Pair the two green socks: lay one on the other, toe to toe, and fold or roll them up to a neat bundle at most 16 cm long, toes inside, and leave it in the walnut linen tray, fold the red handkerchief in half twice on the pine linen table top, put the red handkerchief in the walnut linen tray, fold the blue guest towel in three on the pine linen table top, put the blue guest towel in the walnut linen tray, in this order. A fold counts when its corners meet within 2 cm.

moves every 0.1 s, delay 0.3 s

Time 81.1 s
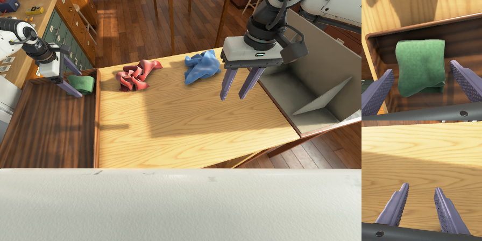C560 R539583323498600500400498494049e606527289 L381618367494598520519521404108e381546279 E500560

L502476494
L502473494
L503473494
L502474494
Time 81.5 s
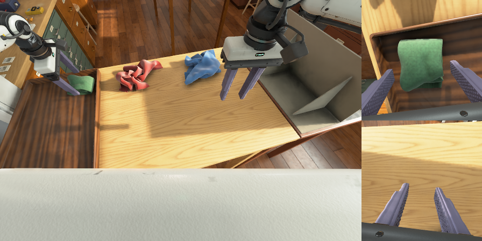C560 R539583323498600500400498494049e606527289 L381612366494598520519521404108e379544278 E500560

L502478494
L501484495
L501492498
L501497500
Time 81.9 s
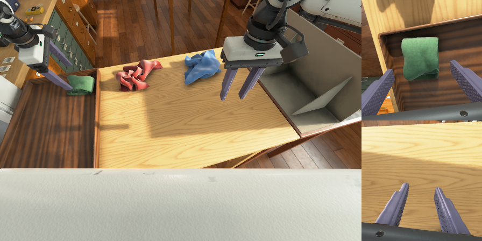C560 R539583323498600500400498494049e606527289 L382600363494598521519521404108e376540275 E500560

hold
hold
R493501504503499500500 L502500498500507501494
R485502508505497501503 L504499496499515503488
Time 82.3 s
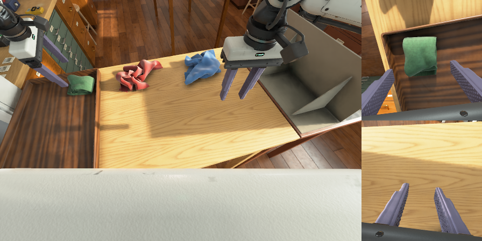C560 R539583323498600500400498494049e606527289 L383596362494598520519521404108e375539274 E500560

R480502508506497501500 L505498494498518503500
R479502509507497501497 L505497493499518503482
R476503509507497501500 L506497493499518504500
R474503510506497501496 L507497492499517504494
